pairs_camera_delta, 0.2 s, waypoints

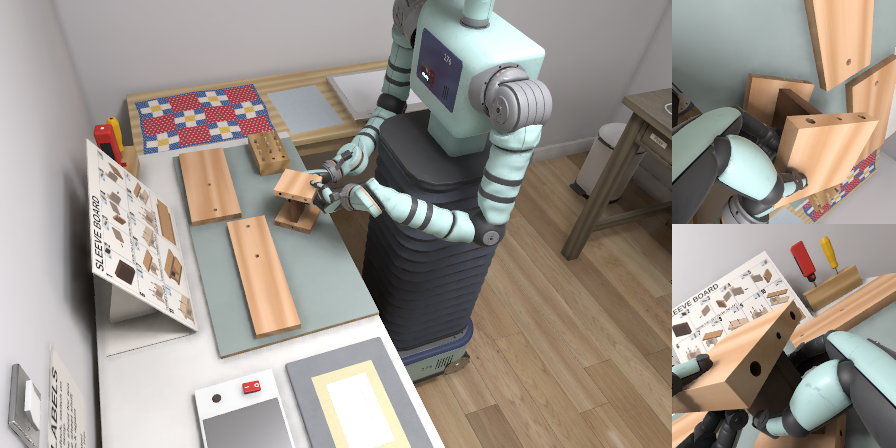R -97 -67 1381, -28 81 -52, -96 -22 16, 39, tips 13 13 104, 17 64 105, 4 64 105. L -59 -92 1338, -68 -59 43, 18 -71 -69, 12, tips 13 -26 104, 16 -51 105, 4 -51 105. Base. Camera 1867, 5 -71 -70

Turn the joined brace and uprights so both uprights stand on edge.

R: position x=+0 y=+3 z=-3 rotation rx=+0.0 ry=+0.0 rz=+0.0 grip=-1 thumb thumb_x=+0 thumb_y=+1 thumb_z=+0 index index_x=+0 index_y=-1 index_z=+0 middle middle_x=+0 middle_y=+0 middle_z=+0 | L: position x=+0 y=+0 z=+1 rotation rx=+0.4 ry=+0.6 rz=-0.2 grip=-11 thumb thumb_x=+1 thumb_y=-28 thumb_z=-13 index index_x=+0 index_y=+24 index_z=-11 middle middle_x=+0 middle_y=+7 middle_z=-3 | base forward=+0 left=+0 turn_left=+0.0
